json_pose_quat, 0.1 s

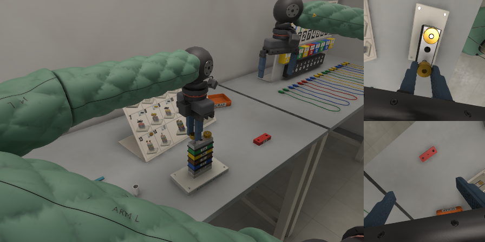R 683 -52 283, 0 0 -100, 0 100 0, 110. L 528 310 182, 1 0 -100, -93 -36 -1, 24. Camera -14 489 561, 83 -22 -51, -26 -96 -2
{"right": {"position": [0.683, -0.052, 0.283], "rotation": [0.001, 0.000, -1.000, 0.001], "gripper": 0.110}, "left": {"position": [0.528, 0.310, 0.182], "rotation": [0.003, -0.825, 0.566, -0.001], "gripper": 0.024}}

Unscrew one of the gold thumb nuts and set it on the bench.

{"right": {"position": [0.684, -0.051, 0.282]}, "left": {"position": [0.522, 0.333, 0.194], "rotation": [0.002, -0.778, 0.629, -0.001], "gripper": 0.000}}
